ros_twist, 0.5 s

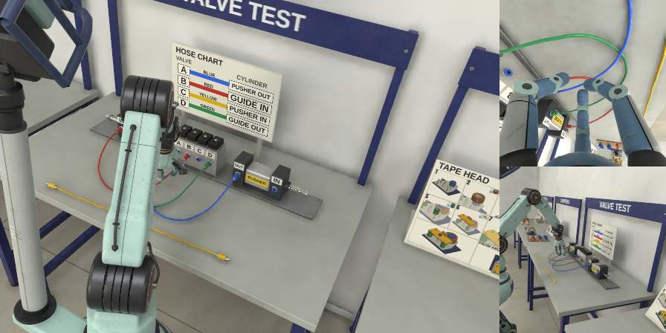R 487 273 113, 23 20 -95, -72 69 -3, 19, tips 0 -31 147, 8 5 147, -10 6 147. Base. Camera -432 -418 1032, 74 31 -60, 46 -88 11

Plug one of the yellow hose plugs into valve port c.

twist: {linear: {x: -0.077, y: 0.158, z: -0.010}, angular: {x: -0.01, y: 0.01, z: 0.45}}
gripper: {position: 0.019}
thumb: {thumb_x: 0.000, thumb_y: 0.000, thumb_z: 0.000}
index: {index_x: 0.000, index_y: 0.000, index_z: 0.000}
middle: {middle_x: 0.000, middle_y: 0.000, middle_z: 0.000}
cmd_vel: {linear: {x: 0.000, y: 0.000}, angular: {z: 0.000}}
